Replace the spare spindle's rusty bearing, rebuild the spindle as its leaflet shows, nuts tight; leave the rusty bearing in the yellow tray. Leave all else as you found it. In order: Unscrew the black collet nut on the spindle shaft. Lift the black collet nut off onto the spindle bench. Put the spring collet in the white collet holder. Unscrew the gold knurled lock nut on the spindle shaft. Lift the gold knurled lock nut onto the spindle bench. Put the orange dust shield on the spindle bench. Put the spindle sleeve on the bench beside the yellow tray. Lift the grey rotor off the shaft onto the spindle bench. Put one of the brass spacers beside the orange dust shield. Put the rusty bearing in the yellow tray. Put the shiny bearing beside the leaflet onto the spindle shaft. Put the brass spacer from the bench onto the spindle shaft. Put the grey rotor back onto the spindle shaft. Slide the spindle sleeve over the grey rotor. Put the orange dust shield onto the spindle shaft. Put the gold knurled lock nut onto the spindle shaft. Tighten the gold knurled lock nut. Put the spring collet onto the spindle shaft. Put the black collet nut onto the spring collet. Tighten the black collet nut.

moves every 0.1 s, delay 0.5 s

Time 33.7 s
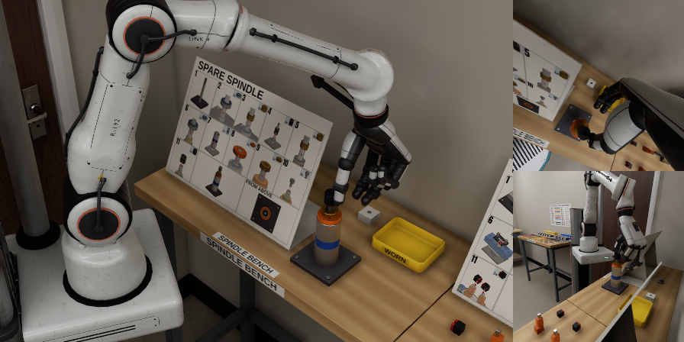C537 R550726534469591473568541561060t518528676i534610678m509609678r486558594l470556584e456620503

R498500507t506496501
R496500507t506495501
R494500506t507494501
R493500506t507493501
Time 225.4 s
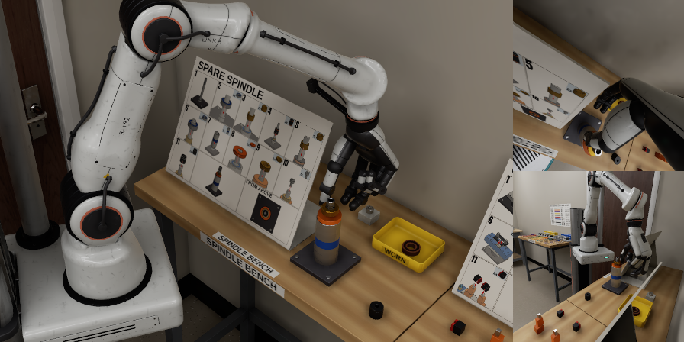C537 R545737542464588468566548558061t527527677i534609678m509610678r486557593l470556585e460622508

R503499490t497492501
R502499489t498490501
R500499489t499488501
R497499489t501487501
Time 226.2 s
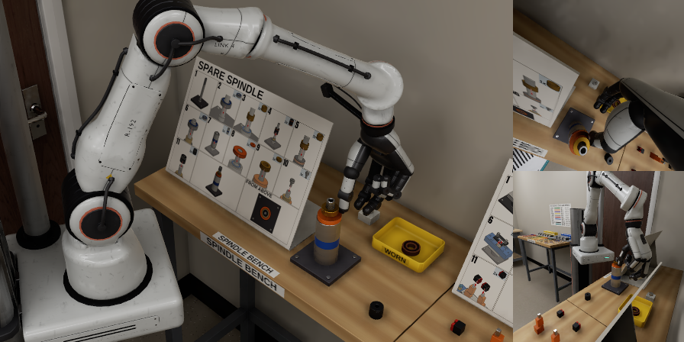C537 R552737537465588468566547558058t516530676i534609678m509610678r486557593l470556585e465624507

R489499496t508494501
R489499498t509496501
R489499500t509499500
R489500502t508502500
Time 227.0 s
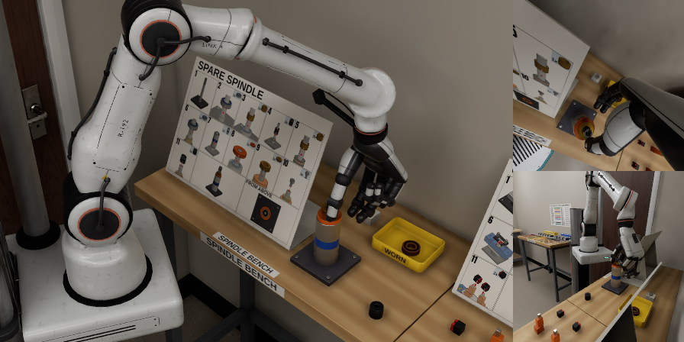C537 R547737532465588468566547559073t520515677i534609678m509610678r486557593l470556585e460622505

R497499510t503512500
R499499510t502513499
R501499510t500514499
R503500509t498514499
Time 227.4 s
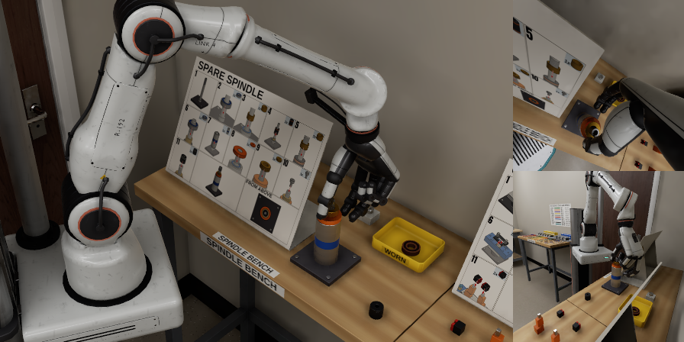C537 R543737534465588468566547559073t523515677i534609678m509610678r486557593l470556585e457621505

R506500508t496513499
R507500507t495511499
R508499504t493508499
R509499502t492505499
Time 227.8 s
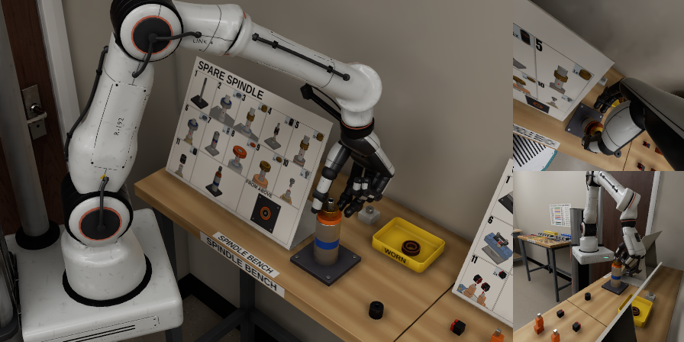C537 R542737538465588468566547559069t527519677i534609678m509610678r486557593l470556585e457621506

R510499500t491502499
R510499499t490500499
R510500496t489498499
R509500493t490495500
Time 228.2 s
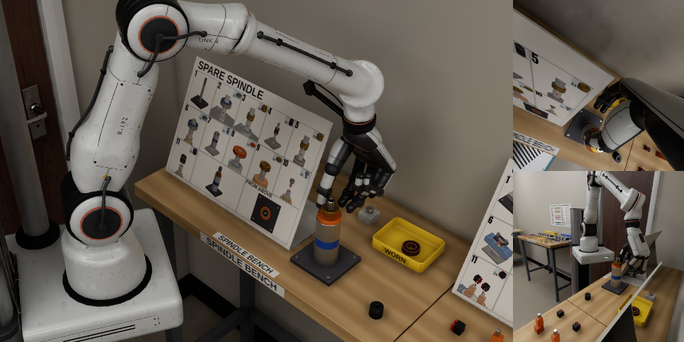C537 R543737541465588468566548558059t527529677i534609678m509610678r486557593l470556585e459622507

R507500491t492493500
R505499491t496491501
R503499490t497489501
R501499489t498488501
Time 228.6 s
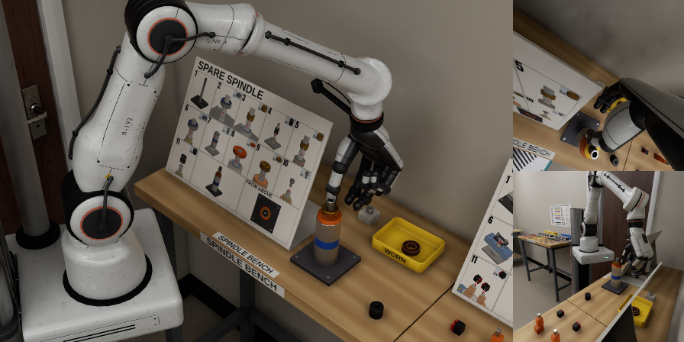C537 R548737542464588468566548558056t522533675i534609678m509610678r486557593l470556585e463623508

R499500489t499486501
R497499489t501485502
R495499490t503486502
R493500491t505488501
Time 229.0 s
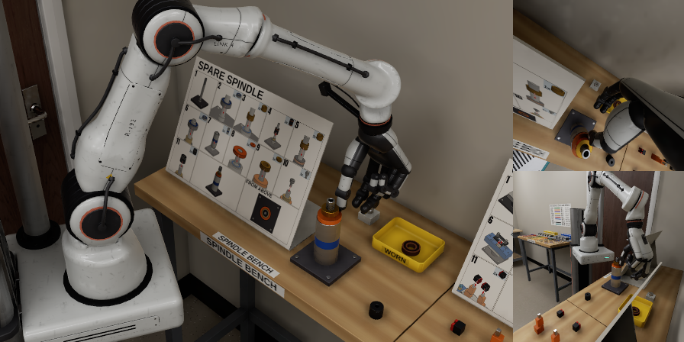C537 R551737540465588468566548558056t518532675i534609678m509610678r486557593l470556585e465624508

R491500493t506491501
R490499494t507494500
R490499496t508497500
R489499498t509499500
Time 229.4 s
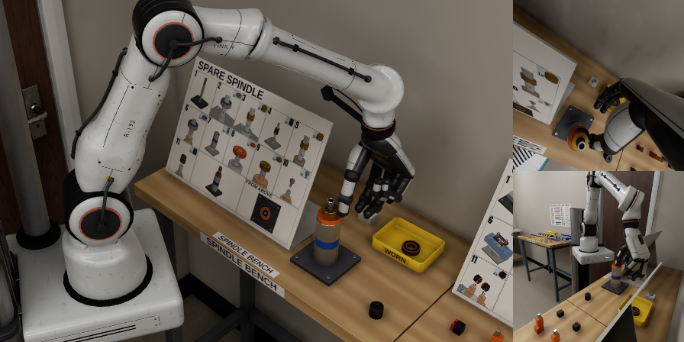C537 R551737535465588468566547559065t515523677i534609678m509610678r486557593l470556585e464624506

R489499500t509502500
R489499502t508504500
R490499505t507506500
R491499506t506507500
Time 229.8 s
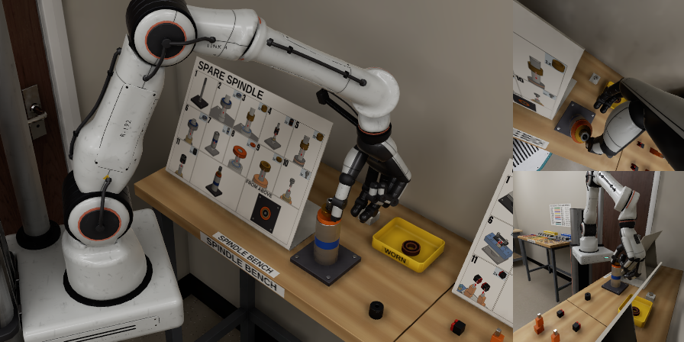C537 R548737532465588468565547559072t517516677i534609678m509610678r486557593l470556585e462623505

R494499505t506509500
Rt505511500
Rt504512500
Rt502513500
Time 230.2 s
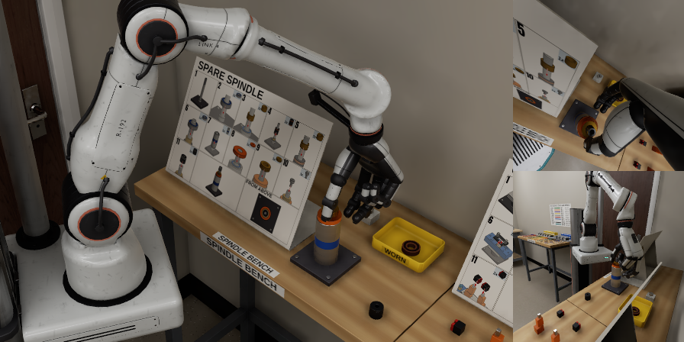C537 R545737532465588468565547559073t521515677i534609678m509610678r486557593l470556585e459622505

Rt501514499
Rt501515499
R500500503t501516499
R499500506t500517499
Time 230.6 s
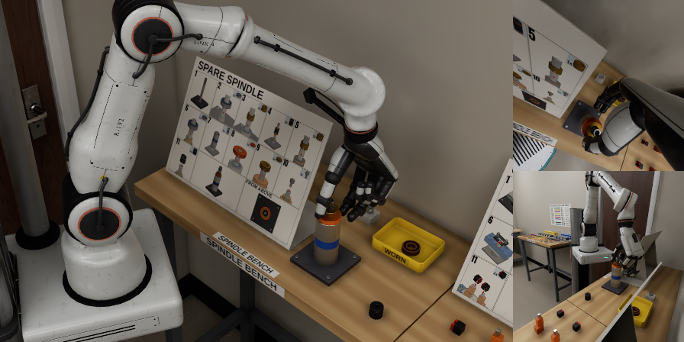C537 R543737534465588468566547559072t524516677i534609678m509610678r486557593l470556585e458621505

R498500509t500518498
R499500511t501519498
R501499511t501520498
R504499510t500520498
R507500509t497519497
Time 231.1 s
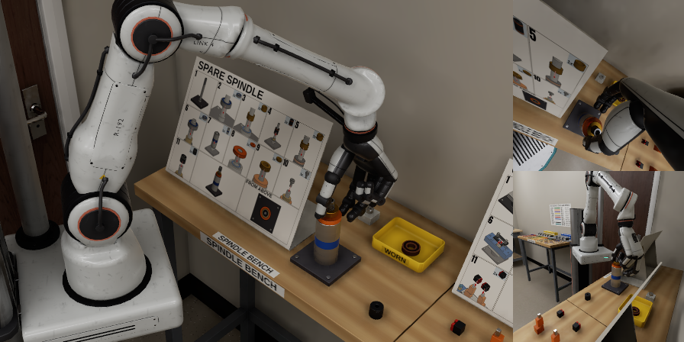C537 R542737534465588468566547559071t523518677i534609678m509610678r486557593l470556585e457621505

R508500508t494514498
R509500505t492508498
R509500503t491505499
R509500501t491503499
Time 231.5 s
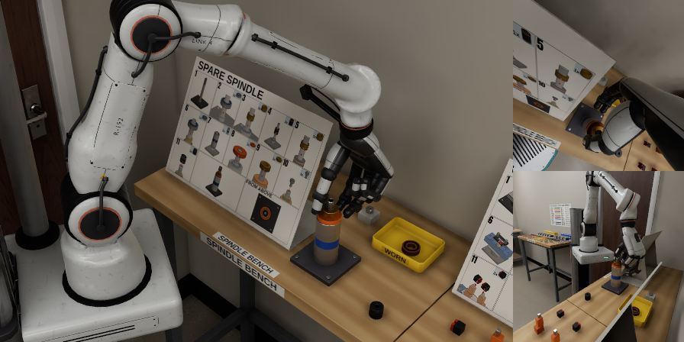C537 R541737538465588468566548558066t527523677i534609678m509610678r486557593l470556585e457621506

R510500499t490501499
R511500497t490499500
R510500494t490496500
R508500492t492494500
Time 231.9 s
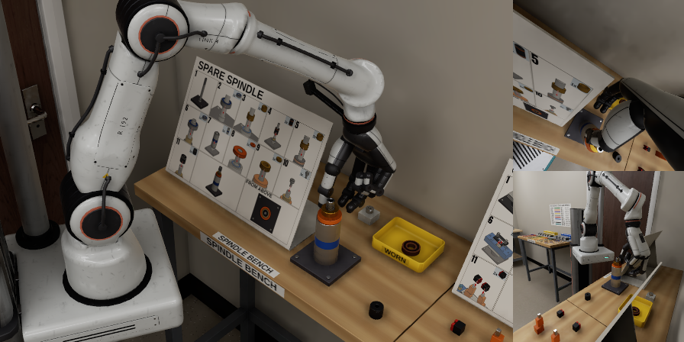C537 R544737542464588468566548558055t527533676i534609678m509610678r486557593l470556585e460622508

R505500491t496493501
R504500491t498491501
R502500490t499489501
R500500489t500488501
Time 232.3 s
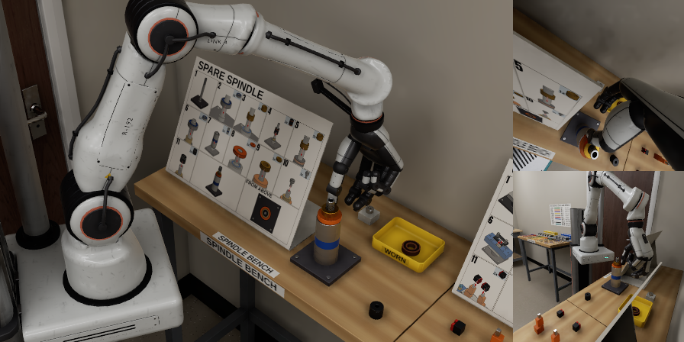C537 R548737542464588468566548558055t520533675i534609678m509610678r486557593l470556585e464624508

R498499488t500487501
R495499489t502486501
R493499491t504488501
R492500492t505489501
